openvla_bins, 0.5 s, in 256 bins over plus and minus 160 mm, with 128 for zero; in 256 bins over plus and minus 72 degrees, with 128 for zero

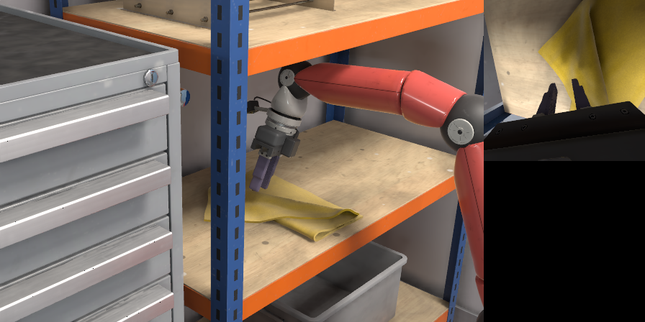R 36 45 1384, -32 91 26, 45 -10 89, 29. Camera 1173, 2 -92 -38

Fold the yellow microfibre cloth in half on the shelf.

46 139 125 148 90 97 68
